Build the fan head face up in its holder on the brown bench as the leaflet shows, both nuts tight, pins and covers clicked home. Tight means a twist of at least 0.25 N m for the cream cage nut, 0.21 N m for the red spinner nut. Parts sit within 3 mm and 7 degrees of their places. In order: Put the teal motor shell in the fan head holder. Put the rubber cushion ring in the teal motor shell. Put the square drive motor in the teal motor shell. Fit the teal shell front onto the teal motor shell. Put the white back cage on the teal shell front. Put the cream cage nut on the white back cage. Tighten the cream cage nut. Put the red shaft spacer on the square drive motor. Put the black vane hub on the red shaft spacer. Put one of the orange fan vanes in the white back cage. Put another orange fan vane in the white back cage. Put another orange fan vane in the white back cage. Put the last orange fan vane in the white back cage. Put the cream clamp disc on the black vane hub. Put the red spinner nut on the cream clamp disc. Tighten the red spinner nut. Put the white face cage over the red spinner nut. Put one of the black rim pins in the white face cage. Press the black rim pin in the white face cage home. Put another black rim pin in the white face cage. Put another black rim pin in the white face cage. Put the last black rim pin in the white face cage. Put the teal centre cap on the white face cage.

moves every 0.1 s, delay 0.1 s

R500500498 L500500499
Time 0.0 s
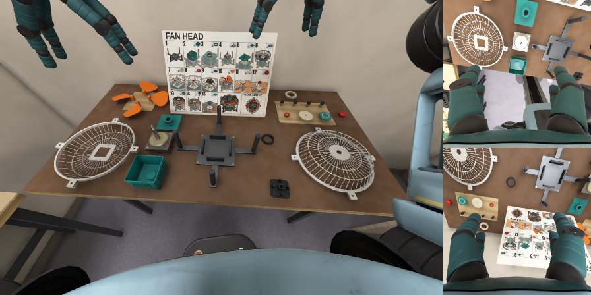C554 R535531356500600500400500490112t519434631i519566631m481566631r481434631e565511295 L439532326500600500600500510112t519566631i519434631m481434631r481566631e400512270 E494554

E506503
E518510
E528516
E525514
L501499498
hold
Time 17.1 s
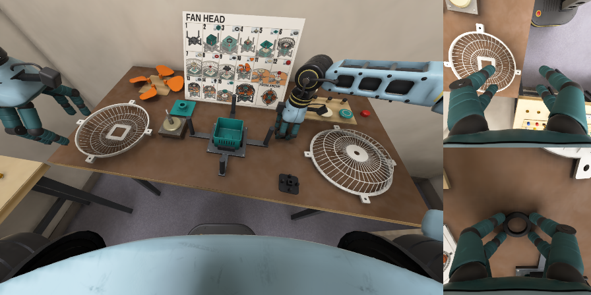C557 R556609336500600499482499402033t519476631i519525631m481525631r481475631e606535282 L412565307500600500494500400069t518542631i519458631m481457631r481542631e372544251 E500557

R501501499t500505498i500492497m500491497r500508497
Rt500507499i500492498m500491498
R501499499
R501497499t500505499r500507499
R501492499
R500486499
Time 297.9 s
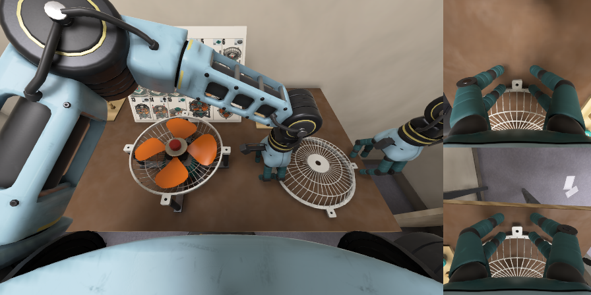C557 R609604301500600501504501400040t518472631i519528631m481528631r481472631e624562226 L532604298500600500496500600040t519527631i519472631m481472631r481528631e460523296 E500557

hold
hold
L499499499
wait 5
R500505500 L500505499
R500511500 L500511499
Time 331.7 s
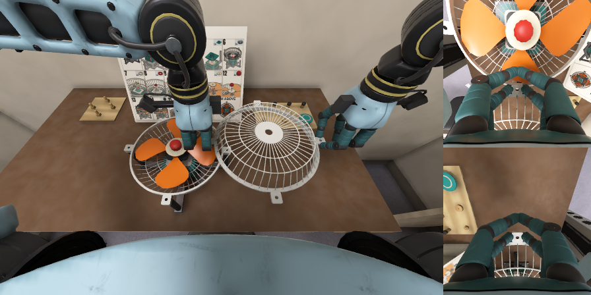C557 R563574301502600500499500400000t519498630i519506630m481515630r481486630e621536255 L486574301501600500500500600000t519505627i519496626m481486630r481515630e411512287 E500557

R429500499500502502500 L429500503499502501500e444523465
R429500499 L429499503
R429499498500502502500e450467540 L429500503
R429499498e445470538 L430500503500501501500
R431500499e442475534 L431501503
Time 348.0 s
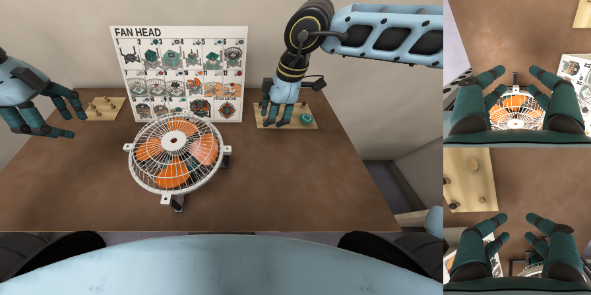C557 R538583330499600500497500400027t519478631i519521630m481521631r481479630e599524283 L412564307501600500504499600037t519526631i519474631m481474631r481526631e372542250 E500557

R547506551m500502500
R547506550501499499500e493508510
R546508550
R546510550
R545515549
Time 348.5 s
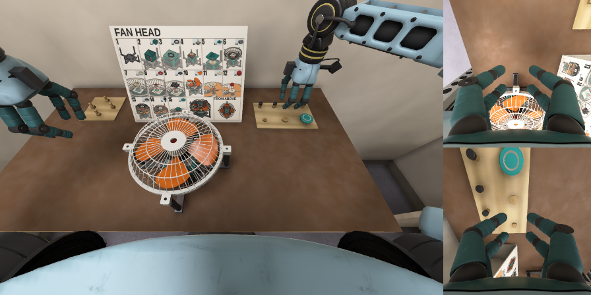C557 R558585351499600499498499400030t519477632i519523631m481523631r481477631e598529286 L411564307500600500504500600037t519526631i519474631m481474631r481526631e372542250 E500557

R543520546
R533526536
R522528524
R511521511
hold
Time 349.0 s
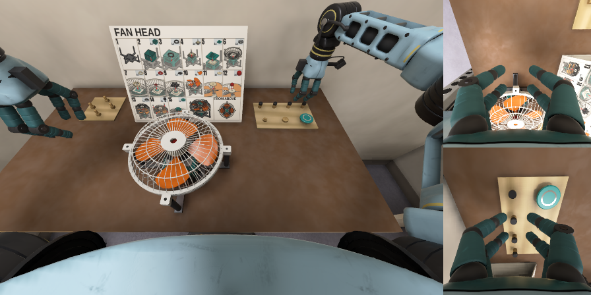C557 R573593368499600499498499400031t519477632i519523631m481523631r481477631e591536294 L411564306500600500504500600037t519526631i519474631m481474631r481526631e372542250 E500557

hold
hold
hold
R500500500
hold
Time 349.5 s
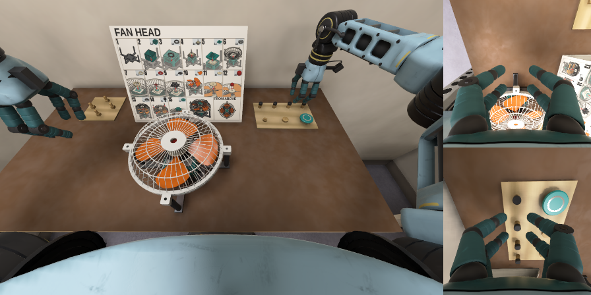C557 R575597370500600500498500400031t519477632i519523631m481523631r481477631e590538295 L411564306500600500504500600037t519526631i519474631m481474631r481526631e372542250 E500557

hold
hold
hold
hold
hold
hold
R500499498
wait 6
R499507499500499500500
R499515499
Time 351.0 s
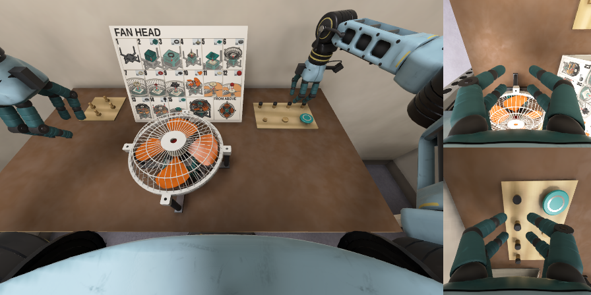C557 R575597370500600500498500400031t519477632i519523631m481523631r481477631e590538295 L411564306500600500504500600037t519526631i519474631m481474631r481526631e372542250 E500557

R499520498
R500519498t500507500i500494500m500494500r500506500
R500513498t500513500i500488500m500488500r500512500
R501507499t500507500i500493500m500493500r500507500
R500503499500500500500t500505498i500493498m500493498r500507498
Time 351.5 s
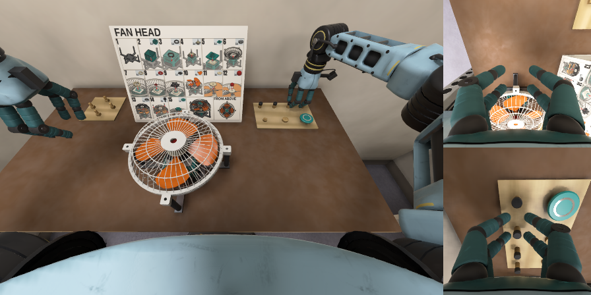C557 R575604370500600500499500400016t519485632i519517631m481517631r481483631e591540295 L411564306500600500504500600037t519526631i519474631m481474631r481526631e372542250 E500557

Rt500508496i500488495m500488495r500512495
Rt500511495i500484493m500483493r500517493
R501499499
R501498499i500492497
R501496499t500501500i500497499m500488496r500512496
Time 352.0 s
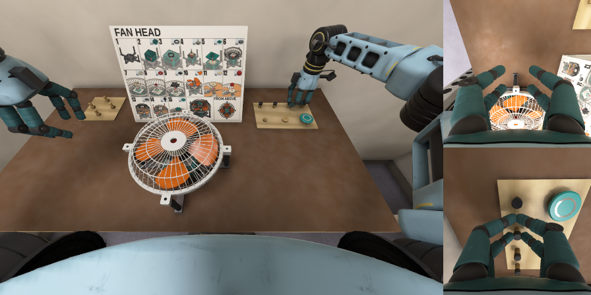C557 R575605370500600500499500400000t519493628i519505627m481513630r481487630e590541295 L411564307500600500504500600037t519526631i519474631m481474631r481526631e372542250 E500557

R500494499t500503499i500495498m500486494r500514494
R500491499i500494498m500485494r500515494
R500489499t500504498i500494497
R501486498i500494497
R500483498i500494497
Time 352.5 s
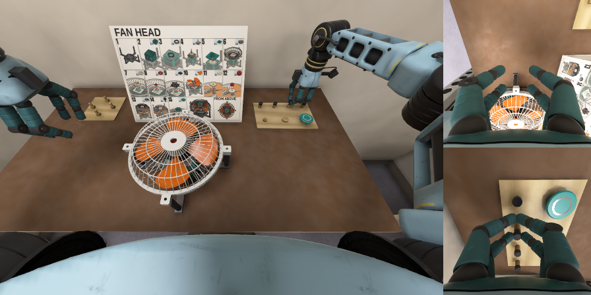C557 R575602370500600500499500400000t519493628i519505628m481514631r481487631e590540295 L411564306500600500504500600037t519526631i519474631m481474631r481526631e372542250 E500557

R500481499
R500485499
hold
hold
hold
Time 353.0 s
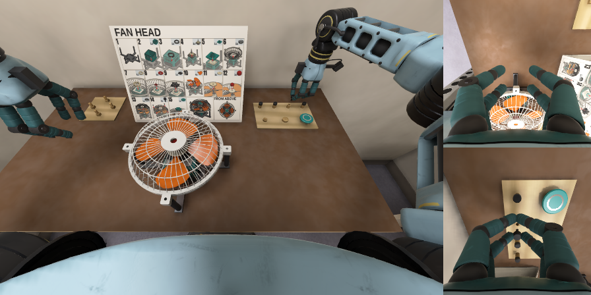C557 R575596370500600500499500400000t519493628i519505628m481514631r481487631e590537295 L411564306500600500504500600037t519526631i519474631m481474631r481526631e372542250 E500557

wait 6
R493490491500500499500
R484480482
R472473471500500497500e510477487
R464472463500500497500
R458474457500501496500
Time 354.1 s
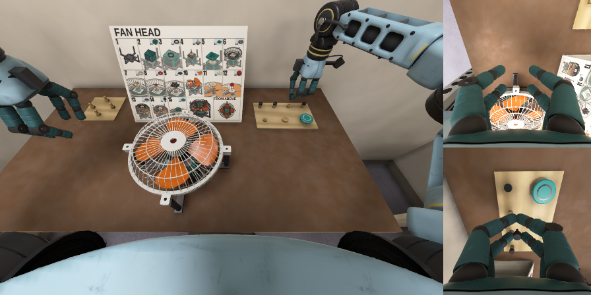C557 R568590364502600500499500400000t519493628i519505628m481513631r481487631e593534292 L411564306500600500504500600037t519526631i519474631m481474631r481526631e372542250 E500557

R456477455499501496500
R455480454499501495500
R455482454498500495500
R454483453499500495500
R454483453499500495500
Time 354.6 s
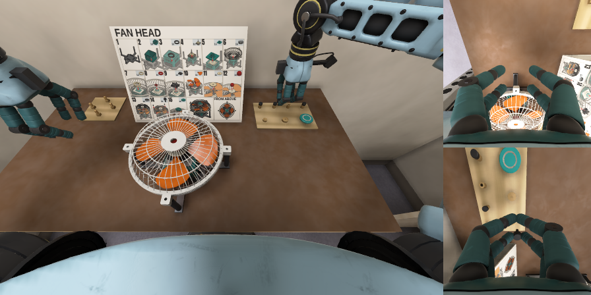C557 R550581346510600500498500400000t519493628i519505628m481513631r481487631e594525287 L411564307500600500504500600037t519526631i519474631m481474631r481526631e372542250 E500557

R454485453499501494500
R454486453499501494500e476479502
R454487453499501495500e472479502
R453488452499500495500
R453490452499500495500
